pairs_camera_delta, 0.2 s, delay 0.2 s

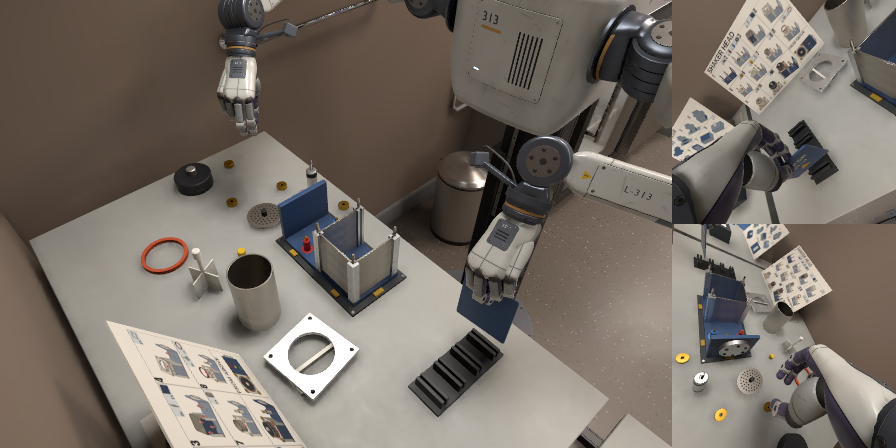R -181 -217 1035, 3 70 71, -10 71 -69, 28, tips 15 25 124, 23 69 125, 6 68 125, -10 41 66, -21 39 59. L 248 104 766, 23 72 65, 76 -55 34, 0, tips 16 -41 124, 22 -55 123, 5 -54 121, -10 -40 66, -21 -39 59. Base. Camera 1678, -3 -70 -71

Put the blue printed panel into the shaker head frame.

R: position x=-1 y=+0 z=+0 rotation rx=+0.0 ry=+0.0 rz=+0.0 grip=+1 thumb thumb_x=+0 thumb_y=+0 thumb_z=+0 index index_x=+0 index_y=+0 index_z=+0 middle middle_x=-1 middle_y=+1 middle_z=+0 ring ring_x=+0 ring_y=+0 ring_z=+0 little little_x=+0 little_y=+0 little_z=+0 | L: position x=-75 y=-67 z=-3 rotation rx=+1.0 ry=+1.2 rz=+0.5 thumb thumb_x=+1 thumb_y=-9 thumb_z=-3 index index_x=+0 index_y=+4 index_z=-2 middle middle_x=+0 middle_y=+4 middle_z=-2 ring ring_x=+0 ring_y=+0 ring_z=+0 little little_x=+0 little_y=+0 little_z=+0
